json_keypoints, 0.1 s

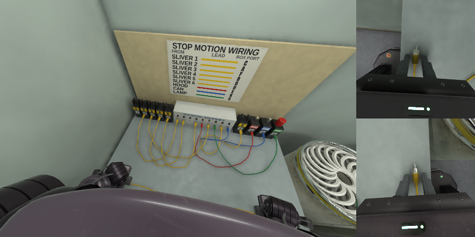R 176 -348 17, -1 -26 -97, -100 3 1, 27. L 191 303 16, 0 26 -97, 100 -2 0, 27. Base. Head 10 52. Camera 124 13 679, 61 11 -79, 17 -98 0
{"right": {"points": [177.4, -316.6, 132.4, 199.4, -348.3, 16.4, 152.3, -346.8, 16.6]}, "left": {"points": [191.0, 272.1, 131.9, 214.9, 302.9, 16.0, 167.8, 303.8, 16.1]}, "base": [0.0, 0.0, 0.000], "head": [0.175, 0.906]}

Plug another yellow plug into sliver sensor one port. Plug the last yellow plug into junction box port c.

{"right": {"points": [176.7, -317.6, 130.3, 198.7, -349.3, 14.2, 151.6, -347.8, 14.5]}, "left": {"points": [190.5, 272.9, 130.3, 214.5, 303.5, 14.4, 167.3, 304.6, 14.5]}, "base": [-0.2, 0.0, 0.000]}
